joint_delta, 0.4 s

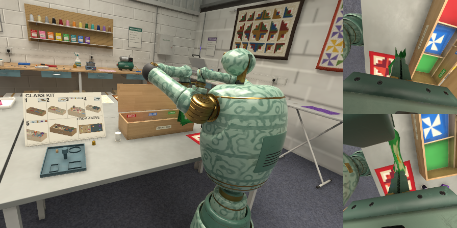R joints 112 29 -87 107 138 -105 25, 449 -61 1052, 1 15 -99, 100 -6 0, 3. L joints 121 21 -98 101 142 -102 16, 454 46 1051, 0 -4 -100, 100 -6 0, 2. Torso joints 281. Base. Camera -473 767 1368, 78 -54 -31, -54 -83 10

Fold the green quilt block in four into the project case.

R501499500502500500502502 L501502500503499501501498 B534446500
